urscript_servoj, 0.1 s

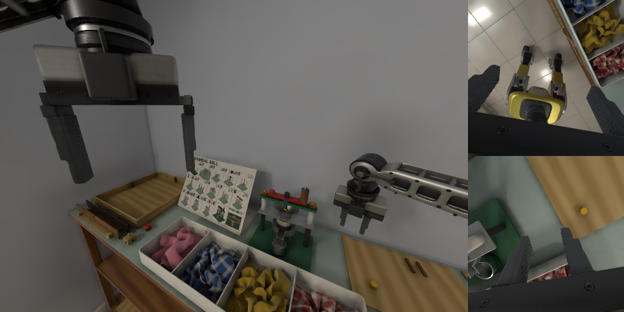R joints 87 85 -84 100 -101 91 76, 401 -496 1035, 10 -18 -98, -87 -49 0, 38. L joints 124 15 -73 84 -57 116 -98, 341 31 1314, 0 0 -100, 0 -100 0, 110. Torso joints 467. Base. Camera 129 -28 1386, 91 -28 -30, -29 -96 0
servoj([1.5258, 1.4756, -1.4614, 1.7458, -1.7632, 1.5878, 1.3221]) # right
rq_move(167) # right
servoj([2.1574, 0.2630, -1.2699, 1.4702, -0.9903, 2.0214, -1.7081]) # left
rq_move(0) # left
set_torso([0.467])
set_base([0.000, 0.000, 0.0000])

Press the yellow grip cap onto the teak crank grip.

servoj([1.4366, 1.5589, -1.5049, 1.7272, -1.7008, 1.4626, 1.2390]) # right
